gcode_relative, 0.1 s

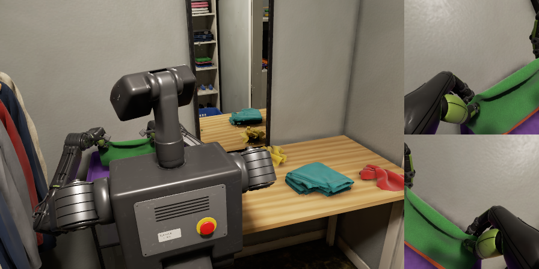R 678 -12 1030, 51 20 -84, 84 10 54, 1, tips 16 39 124, 22 55 126, 3 56 125, -13 50 121, -28 52 109. L 691 182 1031, 48 -26 -84, -82 19 -54, 0, tips 18 -42 123, 19 -57 126, 4 -54 126, -13 -48 122, -27 -50 109. Base. Camera -603 89 1580, 89 -23 -40, -28 -96 -6

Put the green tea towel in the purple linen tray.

T1 G91 G1 X2.5 Y-0.2 Z-4.7 A0.1 B0.2 C0.0 S0.0
T2 G91 G1 X1.8 Y0.4 Z-4.6 A-0.1 B0.2 C0.0 S0.0
